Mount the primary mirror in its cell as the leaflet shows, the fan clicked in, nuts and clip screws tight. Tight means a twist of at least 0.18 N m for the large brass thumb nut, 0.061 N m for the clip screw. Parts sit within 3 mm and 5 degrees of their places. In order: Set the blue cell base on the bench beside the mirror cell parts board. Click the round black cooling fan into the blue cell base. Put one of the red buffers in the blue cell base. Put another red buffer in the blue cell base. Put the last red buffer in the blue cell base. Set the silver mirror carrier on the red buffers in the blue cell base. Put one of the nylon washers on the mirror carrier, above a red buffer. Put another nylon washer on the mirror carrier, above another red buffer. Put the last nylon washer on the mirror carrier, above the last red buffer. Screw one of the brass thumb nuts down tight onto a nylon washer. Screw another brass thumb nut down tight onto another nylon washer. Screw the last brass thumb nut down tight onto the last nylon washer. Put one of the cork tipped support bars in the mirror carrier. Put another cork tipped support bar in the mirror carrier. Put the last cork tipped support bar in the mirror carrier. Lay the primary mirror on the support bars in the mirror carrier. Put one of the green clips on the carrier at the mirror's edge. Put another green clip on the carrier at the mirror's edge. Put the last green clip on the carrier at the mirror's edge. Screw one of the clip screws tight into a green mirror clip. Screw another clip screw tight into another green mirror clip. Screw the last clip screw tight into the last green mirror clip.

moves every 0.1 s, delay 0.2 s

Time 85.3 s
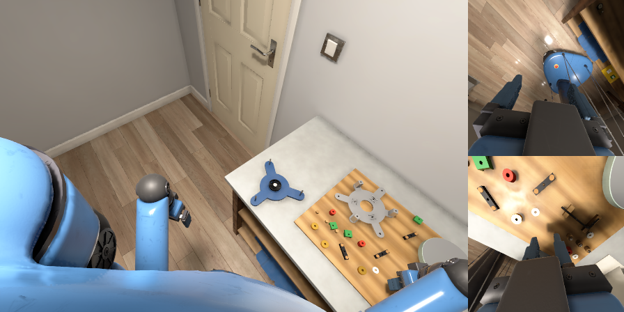C556 R622695256500600500599500490032e551657226 L448688309500600500595500469094e452653233

R514516464
R507514475
R503509487
hold
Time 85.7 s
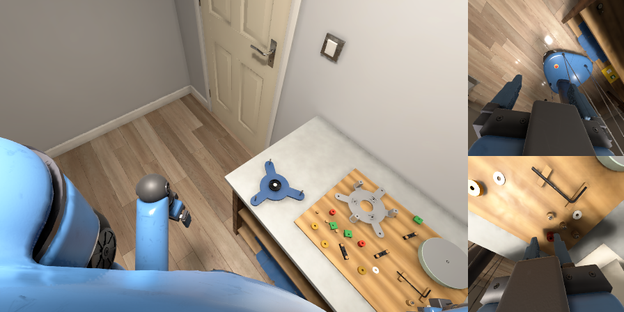C556 R629701240500600501599500490032e552657227 L448688309500600500595500469094e452653233

hold
hold
hold
hold
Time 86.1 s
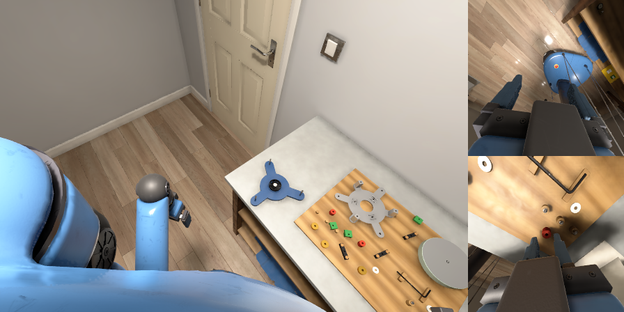C556 R630703237500600500600500490032e551657227 L448688309500600500595500469094e452653233

hold
R500501500500514500500
R501502501500528500500
R501503502500532500500
R501503503500532500500
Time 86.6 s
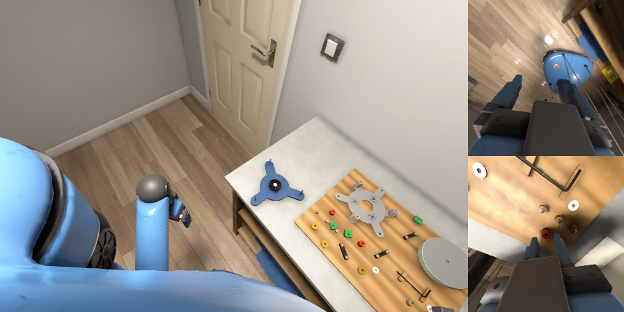C556 R630704237500600500597500475032e551657227 L448688309500600500595500469094e452653233

R501503502500533500500
R501502502500533500500
R501502502500532500500
R501503502501530500500
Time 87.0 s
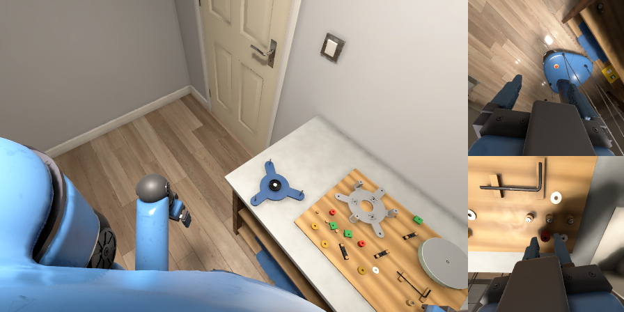C556 R630705238500600499569500427032e552657227 L448688309500600500595500469094e452653233

R501507501501519500500
R500510501
R500508500
R500506500500500500468
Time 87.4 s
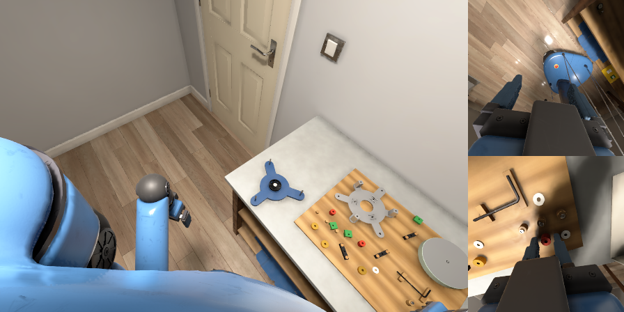C556 R630708239500600500545500411032e552657227 L448688309500600500595500469094e452653233

hold
hold
hold
hold
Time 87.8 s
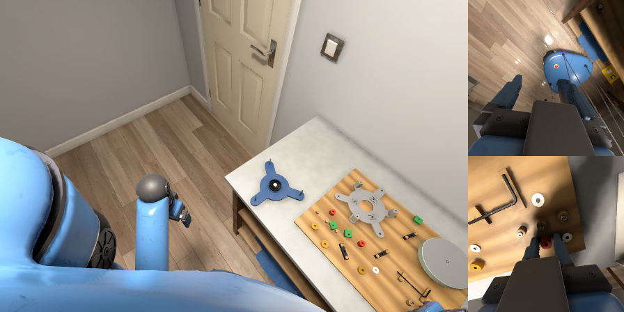C556 R630710239500600500545500411025e552657227 L448688309500600500595500469094e452653233

hold
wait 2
R500491500
R499482502
R493480513
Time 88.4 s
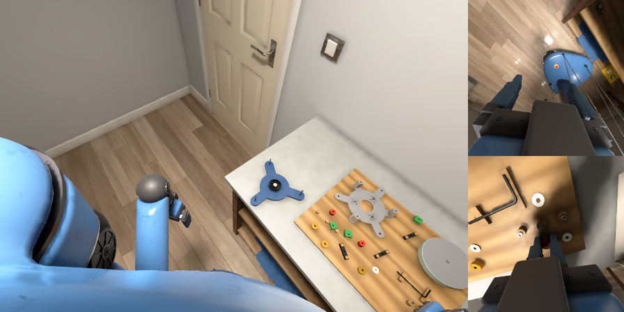C556 R630710239500600500545500411018e552657227 L448688309500600500595500469094e452653233

R486481526
R479483534
R473486539500500500500
R468489540
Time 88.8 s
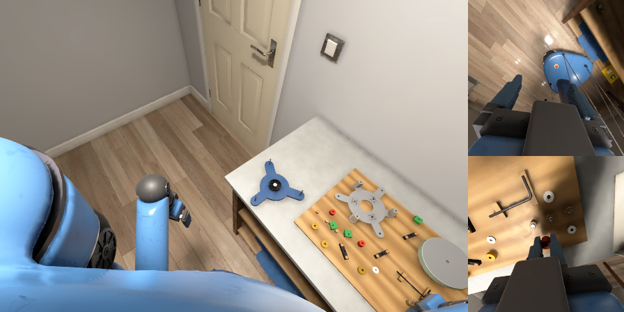C556 R626701246500600500545500411018e550657226 L448688309500600500595500469094e452653233

R466491538
R465493537
R464494537501501501500
R463495537
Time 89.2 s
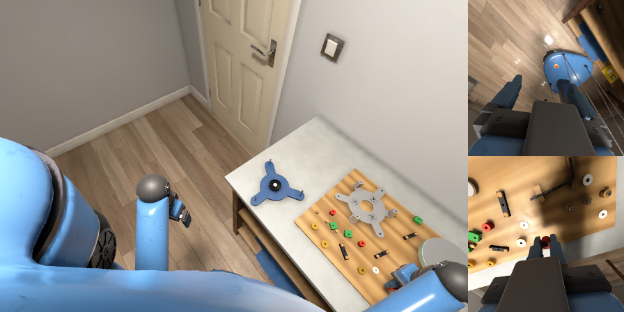C556 R613696263501600499545499411018e546657222 L448688309500600500595500469094e452653233

R463496536
R462496535
R462496535501501501500
R461497535
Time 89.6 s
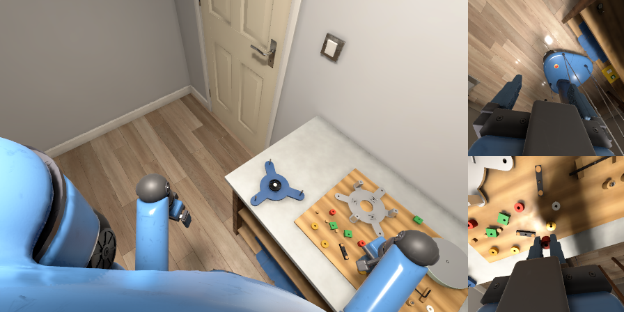C556 R596694279501600499544499410018e548657220 L448688309500600500595500469094e452653233

R461498535
R460499534
R460499534500501501500
R460499533
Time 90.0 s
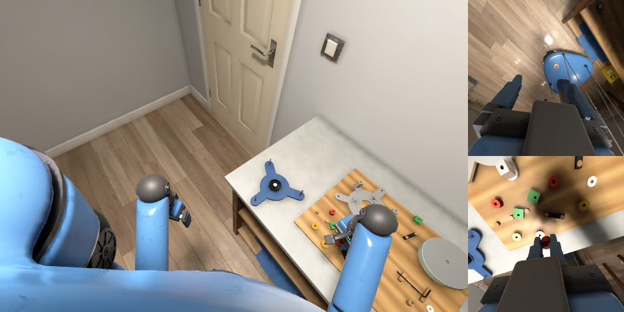C556 R581692293501600499543499410018e552657223 L448688309500600500595500469094e452653233

R459499533
R458500532501501501500
R458500532
R458501531
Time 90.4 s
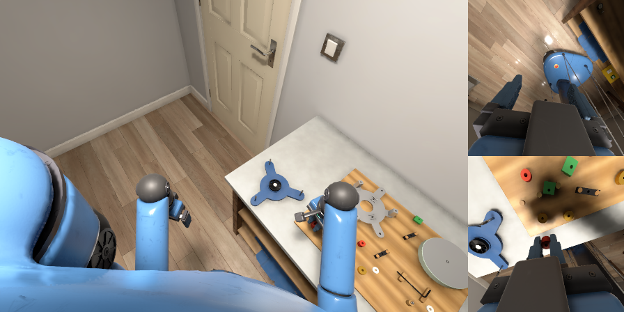C556 R563692307501600499543499410018e554657232 L448688309500600500595500469094e452653233

R457501530
R456502529
R456502528500501501500
R456503525
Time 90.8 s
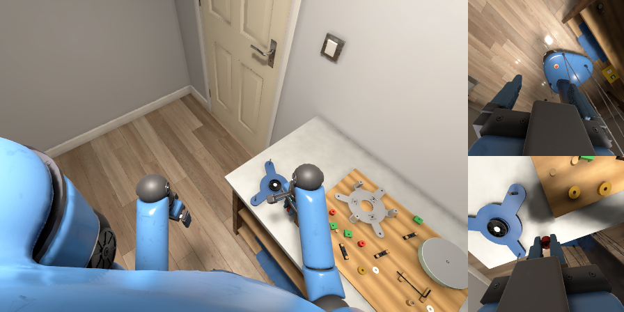C556 R545693320500600500542499409018e552656244 L448688309500600500595500469094e452653233

R457503522
R465503515
R475502508
R487502503
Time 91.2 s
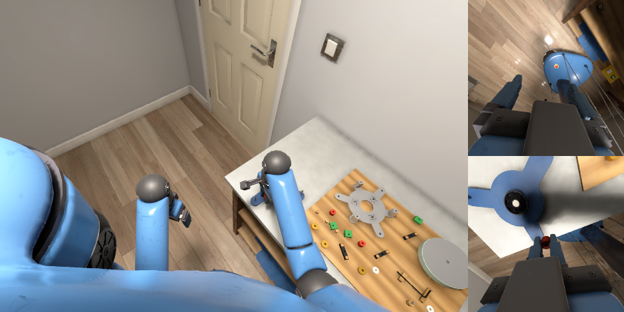C556 R523694332500600499541499409018e544651258 L448688309500600500595500469094e452653233

hold
hold
hold
hold
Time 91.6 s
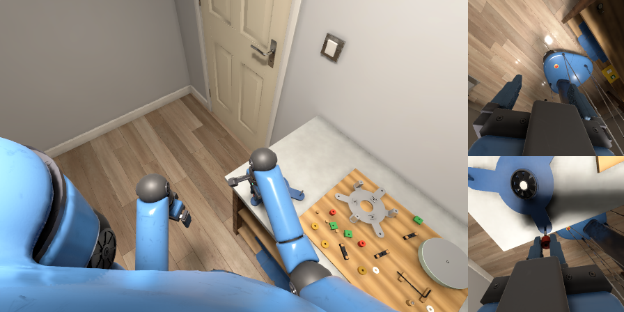C556 R519695334500600500541500409018e543651259 L448688309500600500595500469094e452653233

hold
hold
R501502501
R502505502500500499500
R501506502
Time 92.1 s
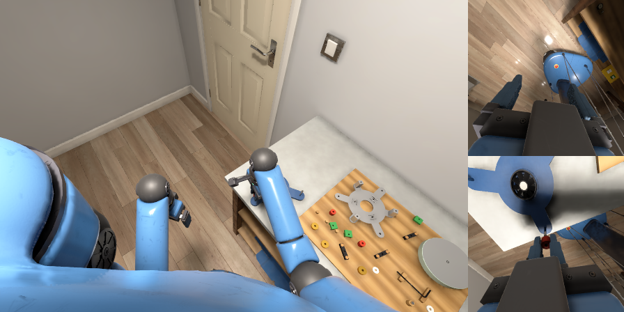C556 R519695333500600500541500409018e543651259 L448688309500600500595500469094e452653233

R500505501
R500505500
R500505499
R500503499
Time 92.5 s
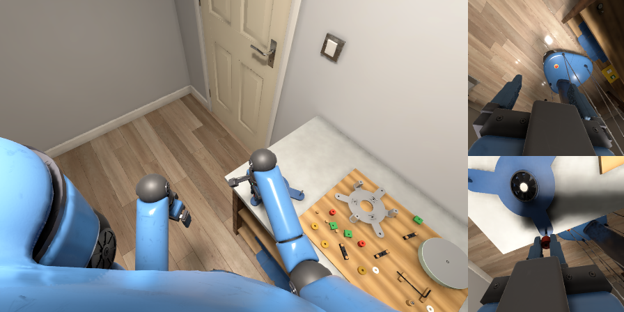C556 R519697334500600500541499409018e543651259 L448688309500600500595500469094e452653233

hold
hold
R500508500
R500517500
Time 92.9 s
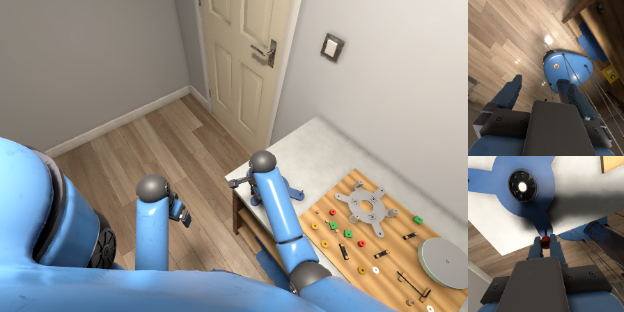C556 R519699334500600499541499409018e543651259 L448688309500600500595500469094e452653233

R500520500
R500518500
R500513500
R500507500
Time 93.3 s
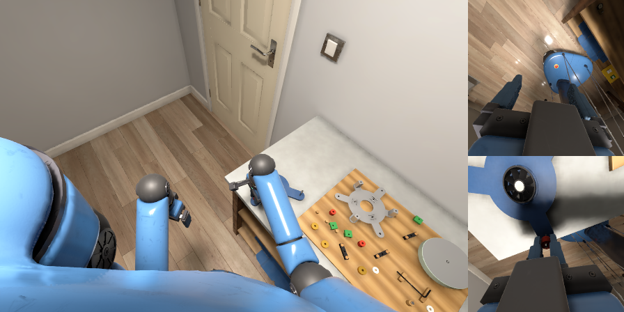C556 R519706334500600499541499409018e543651258 L448688309500600500595500469094e452653233

R500503500
hold
hold
R500500500500500500515
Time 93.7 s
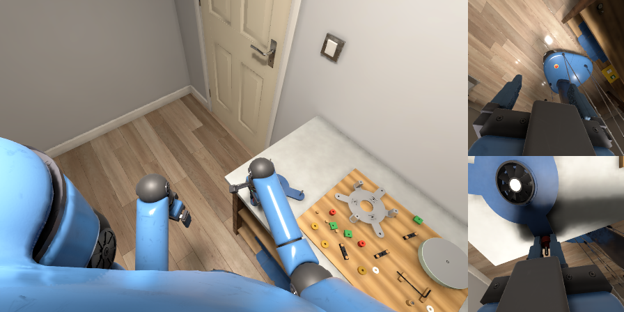C556 R519709334500600500541500409018e543651258 L448688309500600500595500469094e452653233

R500500500500500500511
hold
hold
hold
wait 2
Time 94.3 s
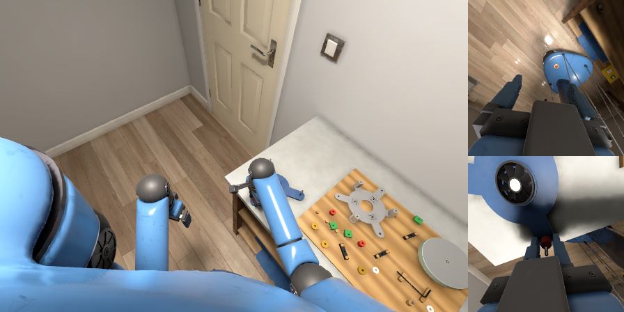C556 R519709334500600500541500409029e543651258 L448688309500600500595500469094e452653233

hold
R500490500
R500479500
R500473500
R503472499
R518478497
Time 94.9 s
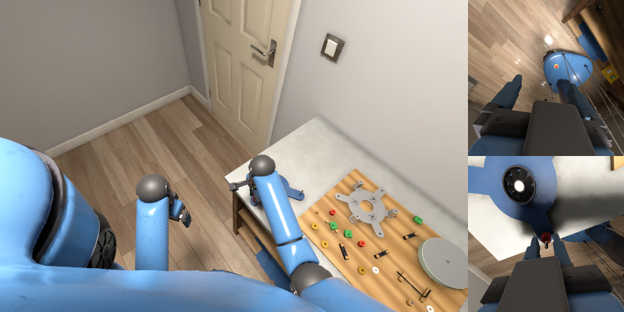C556 R519701334500600500541500409029e543651259 L448688309500600500595500469094e452653233

R536486494500498500500
R548492491500496500500
R552495490500495500503
R553497490500495500500
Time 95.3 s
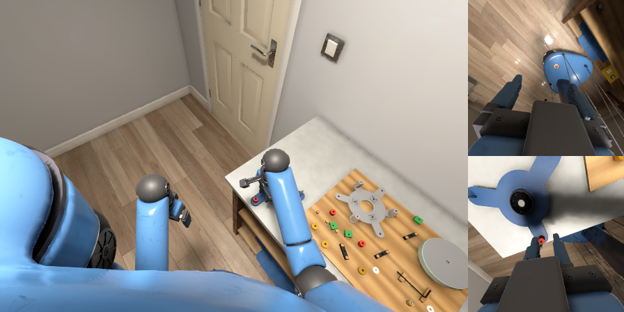C556 R533694332500600500544500410029e548653255 L448688309500600500595500469094e453653233

R553499491500494499500
R553502491499494499500
R553504491499494499500
R553507490500494499500
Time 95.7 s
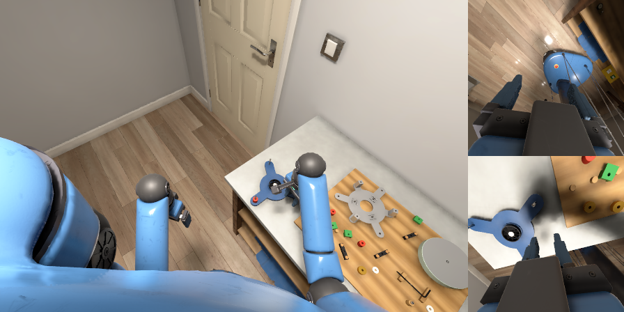C556 R553693328500600501551501414032e553654251 L448688309500600500595500469094e452653233

R553509490500494499500
R551512491500494499500
R547516492500495500500
R535517494500496500500
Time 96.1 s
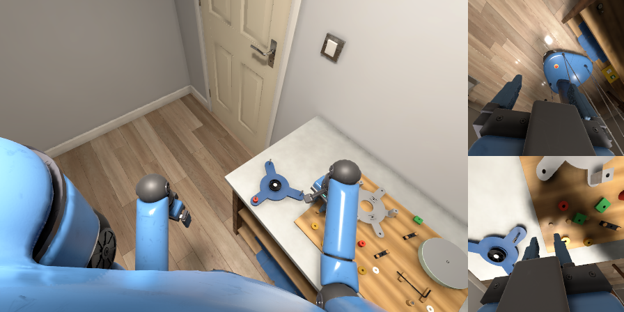C556 R579697323500600500559500419032e559655248 L448688309500600500595500469094e452653233

R522515497500497499500
R510508499
R503502500
hold
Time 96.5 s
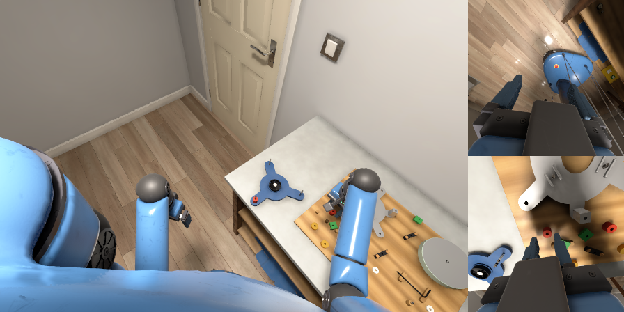C556 R590703322500600500563500422032e561655248 L448688309500600500595500469094e452653233

hold
hold
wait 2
R502505501
R504511501
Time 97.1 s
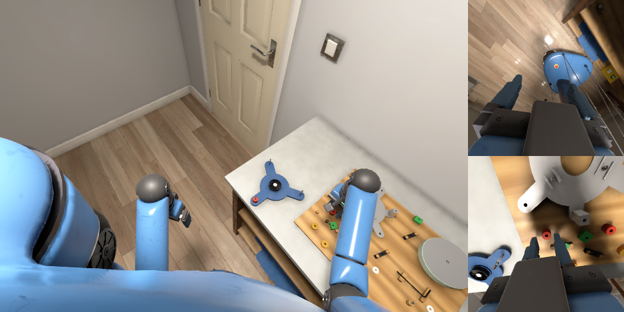C556 R590703322500600500563500422032e561655248 L448688309500600500595500469094e452653233

R503512501
R501511500
R500509500
R500506500
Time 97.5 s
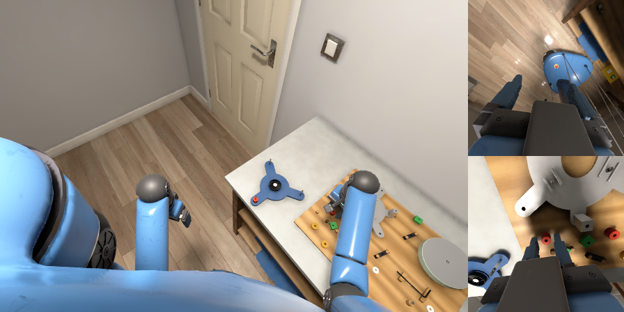C556 R591707322500600500563500422032e562654248 L448688309500600500595500469094e452653233

hold
hold
R500500500500500500468
hold
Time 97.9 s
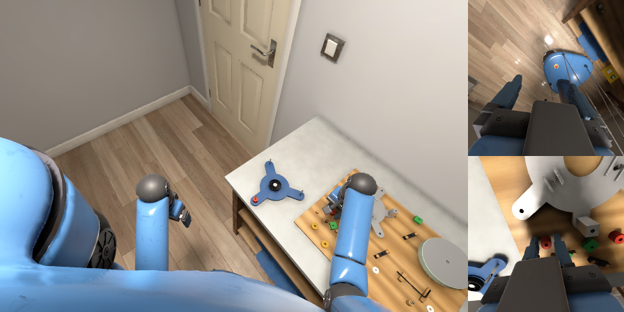C556 R591710322500600500563500422032e562654248 L448688309500600500595500469094e452653233

hold
hold
hold
hold
hold
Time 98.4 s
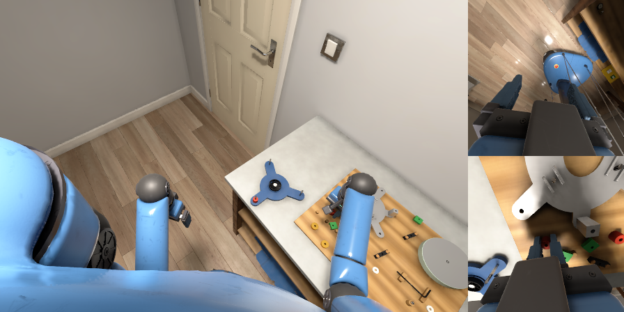C556 R591710322500600500563500422019e562654248 L448688309500600500595500469094e452653233

hold
R499492501
R496483503
R486477509500499500500
R475474515500498500500
R467477521499497500500
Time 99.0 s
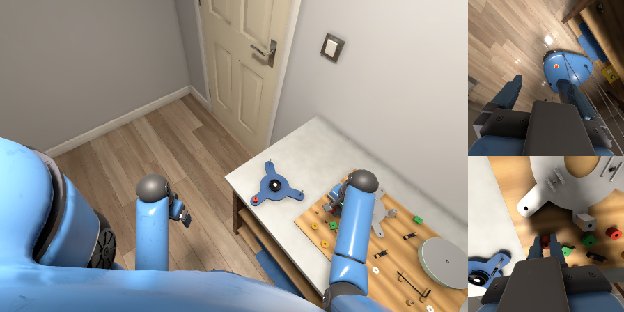C556 R590705323500600500563500422019e562654249 L448688309500600500595500469094e452653233

R462483524
R462489525500498500500
R464493523501497501500
R472496518501497501500
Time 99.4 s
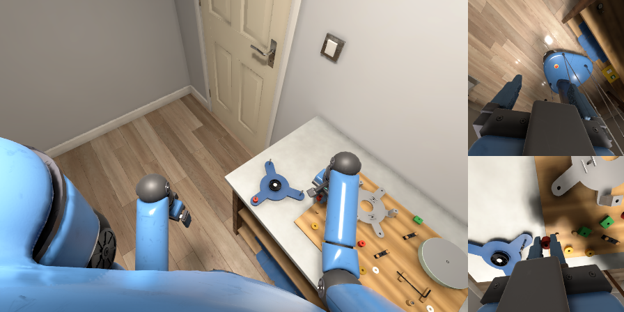C556 R575696333501600499565499424019e560653255 L448688309500600500595500469094e452653233

R481498511
R491499506
hold
R500500500
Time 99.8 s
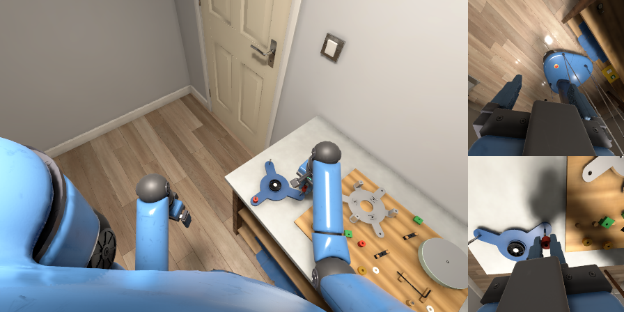C556 R564694340500600500568500426019e557651261 L448688309500600500595500469094e452653233

hold
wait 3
R500503500
R499506499
R499506499
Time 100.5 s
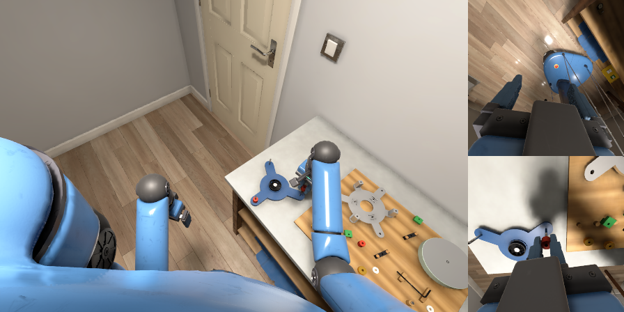C556 R564695340500600500568500426019e557650262 L448688309500600500595500469094e452653233

R500505500
R500505500
R500505500
R500503500
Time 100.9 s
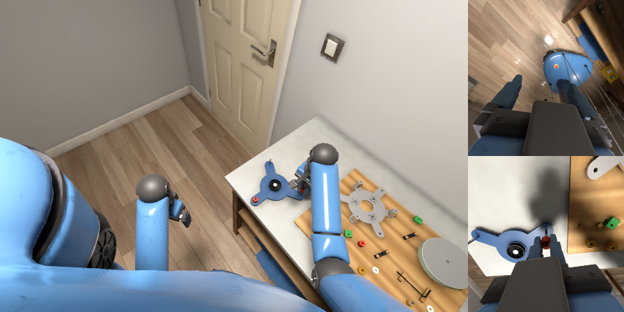C556 R564698340500600500568500426019e556651261 L448688309500600500595500469094e452653233

hold
hold
R500508500
R500517500
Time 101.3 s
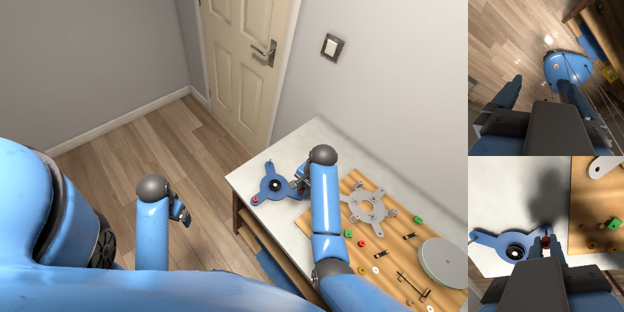C556 R564699340500600500568500426019e556651261 L448688309500600500595500469094e452653233

R500520500
R500518500
R500513500
R500508500500500500500
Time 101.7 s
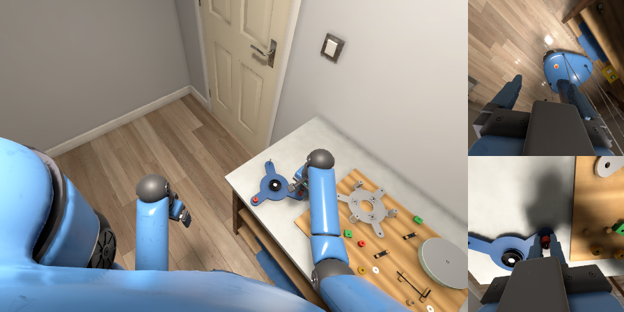C556 R564707340500600500568500426019e556651260 L448688309500600500595500469094e452653233

hold
hold
R500500500500500500514
R500500500500500500511
hold
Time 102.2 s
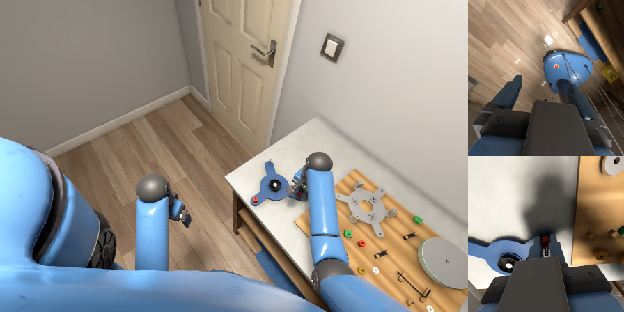C556 R564709340500600500568500426019e556651260 L448688309500600500595500469094e452653233

hold
hold
hold
hold
hold
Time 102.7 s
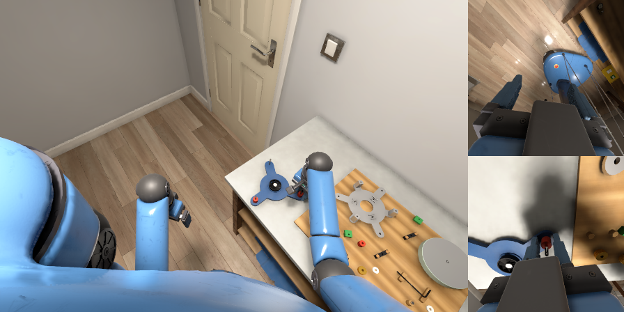C556 R564709340500600500568500426030e556651260 L448688309500600500595500469094e452653233

R500486500
R500473500
R499472499
R499478499
R500487500
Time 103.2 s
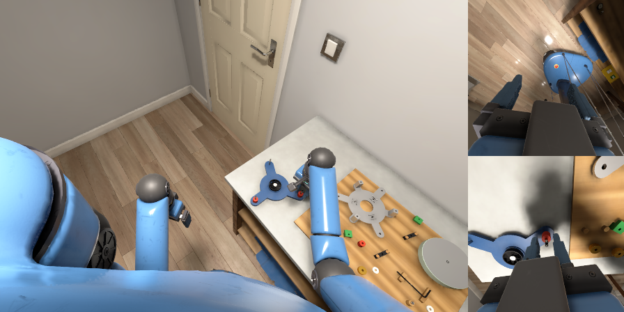C556 R564700340500600500568500426030e556651261 L448688309500600500595500469094e452653233

hold
hold
hold
B501501499
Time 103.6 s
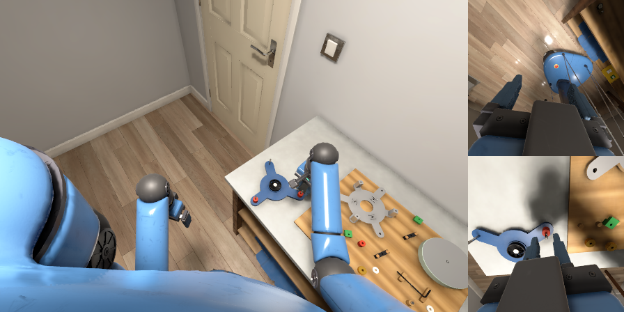C556 R564697340500600500568500426030e556651261 L448688309500600500595500469094e452653233

B504508493
B510521482
B517535471
B522543465
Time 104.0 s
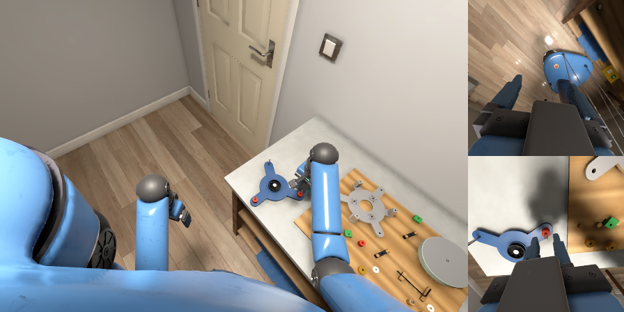C556 R563697341500600501568501426030e554651263 L447688310499600501595501469094e450653235

B523544464
B521539467
B515529475
B507514487
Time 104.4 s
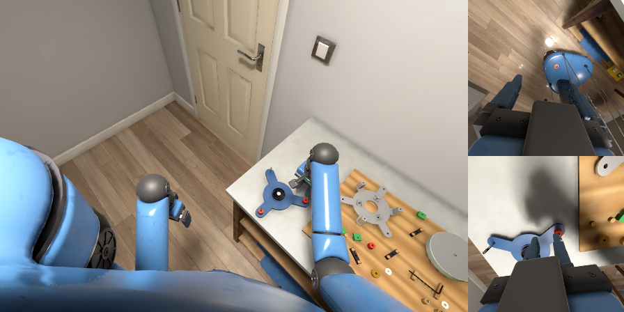C556 R565697339501600500568499427030e559650260 L449689309500600500595499469094e455653231

hold
hold
hold
hold
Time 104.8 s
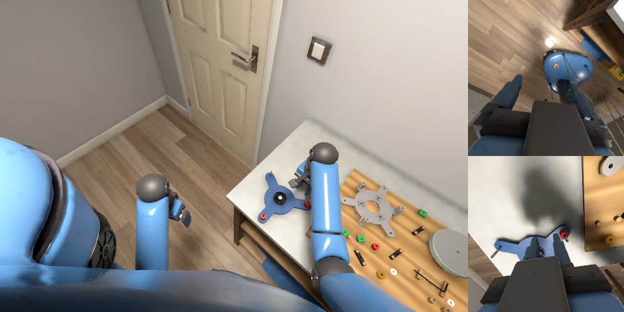C556 R564697340500600500568500426030e556651261 L448688309500600500595500469094e452653233

hold
hold
hold
hold
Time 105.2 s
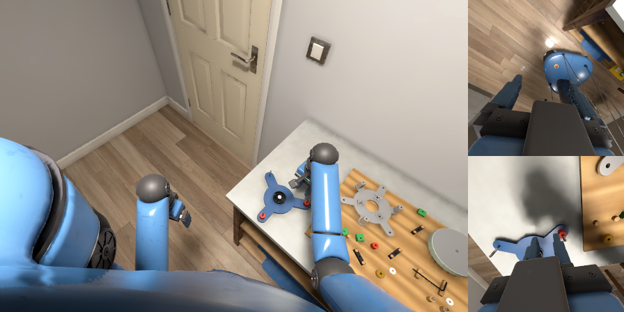C556 R564697339500600500568500427030e557651260 L449689309500600500595500469094e453653232

hold
R507496493500500500503
R514493488500499500500
R524493481500498500500
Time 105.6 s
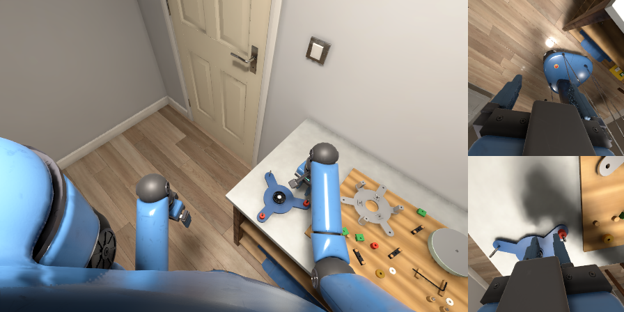C556 R564697340500600500568500427030e556651262 L448688310500600500595500469094e452653234

R533493473500498500500
R538495468500498500500
R540497466500498500500
R540499466500497499500
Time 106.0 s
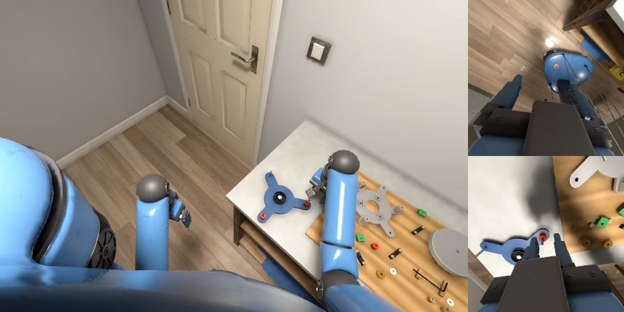C556 R576693329500600500570500428033e559653254 L448688309500600500595500469094e453653233

R539501467499497499500
R539502467499498500500
R539504467499498500500
R540506467500497499500
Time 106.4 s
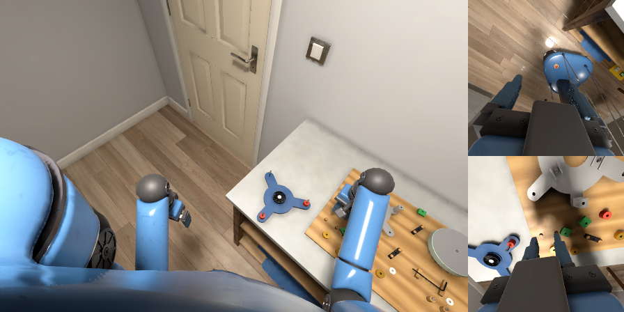C556 R593693315500600500573500431033e561655245 L448688309500600500595500469094e452653233

R540509467500497499500
R537512469
R534515472499498499500
R526516479
